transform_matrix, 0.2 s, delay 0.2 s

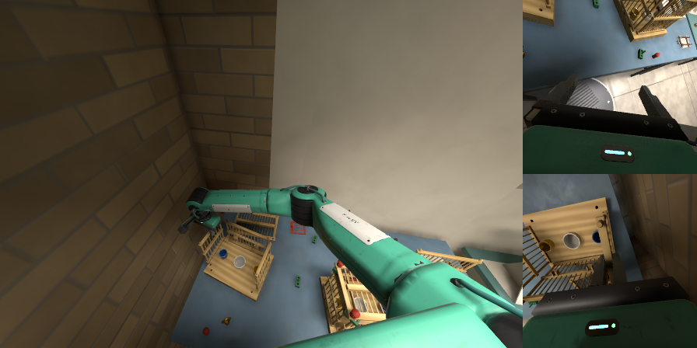R 581 131 215, 1 0 -100, 56 83 1, 11. L 114 16 168, 30 -67 -69, -70 -64 32, 110. Base. Head -10 40. Camera 137 -13 892, 75 -13 -65, -17 -98 0
right matrix: -0.825 0.565 0.013 0.581 0.565 0.825 0.000 0.131 -0.011 0.007 -1.000 0.215; gripper: 0.011
left matrix: 0.653 -0.697 0.296 0.114 -0.383 -0.641 -0.665 0.016 0.653 0.321 -0.686 0.168; gripper: 0.110
base: 0.000 0.000 0.000
head: -0.176 0.700

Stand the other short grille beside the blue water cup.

right matrix: -0.825 0.565 0.012 0.581 0.565 0.825 0.000 0.128 -0.010 0.007 -1.000 0.215; gripper: 0.000
